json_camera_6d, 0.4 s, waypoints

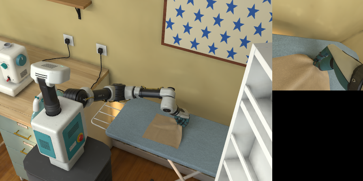R 259 190 1978, -1 76 65, 91 -26 32, 0, tips 18 39 125, 21 51 126, 6 45 124, -13 47 121, -28 49 109. Camera 1490, 1 -76 -65
{"arm": {"position": [0.259, 0.190, 1.978], "rotation": [-0.410, -0.593, 0.693, 0.912, -0.257, 0.319], "gripper": 0.000, "thumb": [0.018, 0.039, 0.125], "index": [0.021, 0.051, 0.126], "middle": [0.006, 0.045, 0.124], "ring": [-0.013, 0.047, 0.121], "little": [-0.028, 0.049, 0.109]}}

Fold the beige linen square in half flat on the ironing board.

{"arm": {"position": [0.255, 0.186, 1.973], "rotation": [-0.416, -0.587, 0.694, 0.909, -0.260, 0.325], "gripper": 0.000, "thumb": [0.020, 0.076, 0.105], "index": [0.019, 0.029, 0.115], "middle": [0.005, 0.038, 0.120], "ring": [-0.013, 0.047, 0.121], "little": [-0.028, 0.048, 0.109]}}
